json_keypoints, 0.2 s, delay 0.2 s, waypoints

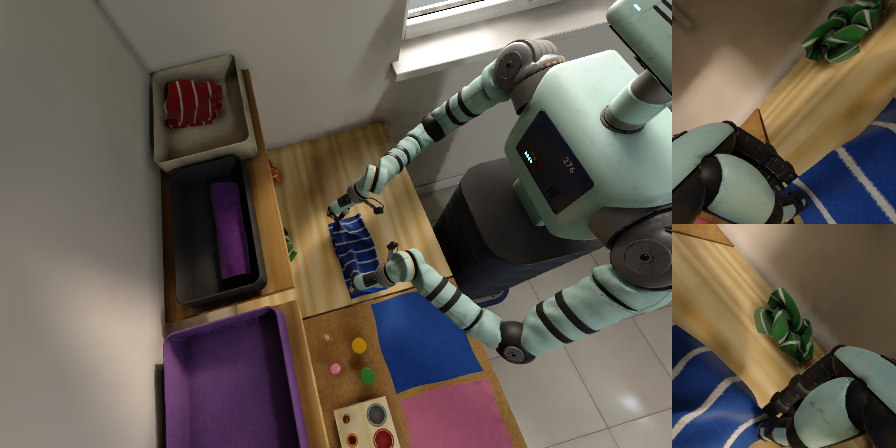R 534 -152 49, 18 1 -98, 98 6 18, 0, tips 13 31 105, 18 42 105, 3 42 106. L 521 85 48, 18 1 -98, -98 -4 -18, 0, tips 14 -34 103, 18 -47 104, 3 -46 104. Base. Camera 569 264 955, -3 -40 -92, -97 22 -7
{"right": {"points": [512.1, -153.0, 166.8, 523.7, -152.3, 47.0, 543.3, -151.0, 50.6], "thumb": [12.7, 30.9, 105.3], "index": [18.4, 42.1, 105.5], "middle": [2.8, 41.8, 105.5]}, "left": {"points": [499.6, 83.5, 165.7, 511.0, 84.4, 45.8, 530.7, 85.1, 49.4], "thumb": [14.0, -34.3, 102.6], "index": [18.0, -46.8, 104.3], "middle": [3.1, -46.1, 104.1]}, "base": [0.0, 0.0, 0.000]}

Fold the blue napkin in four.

{"right": {"points": [518.9, -153.4, 152.2, 533.9, -152.5, 32.7, 553.5, -151.4, 36.9], "thumb": [13.5, 43.7, 101.2], "index": [17.1, 34.2, 102.3], "middle": [3.4, 37.5, 103.2]}, "left": {"points": [504.9, 82.9, 151.1, 519.3, 84.4, 31.6, 538.9, 85.5, 35.6], "thumb": [13.9, -38.7, 100.9], "index": [17.4, -43.0, 103.5], "middle": [3.2, -44.9, 103.6]}, "base": [-0.2, -0.2, 0.000]}
